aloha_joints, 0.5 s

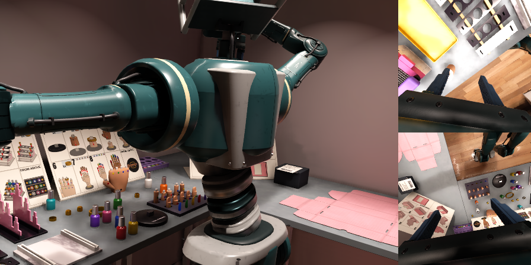R joints 15 115 22 106 -53 115 -154, 280 -404 497, 0 0 -100, 0 100 0, 110. L joints 78 93 -88 100 89 -80 -46, 347 523 170, 0 0 -100, -80 -60 1, 64. Torso joints 456. Base. Camera -479 772 527, 58 -79 -18, -79 -60 7
[1.362, 1.629, -1.538, 1.749, 1.557, -1.399, -0.801, 0.58, 0.255, 2.001, 0.379, 1.851, -0.927, 2.010, -2.684, 1.00, 0.456, 0.000, 0.000, 0.000]

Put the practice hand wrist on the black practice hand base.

[1.280, 1.601, -1.592, 1.508, 1.602, -1.262, -1.065, 0.58, 0.255, 2.001, 0.378, 1.852, -0.927, 2.011, -2.684, 1.00, 0.456, 0.000, 0.000, 0.000]
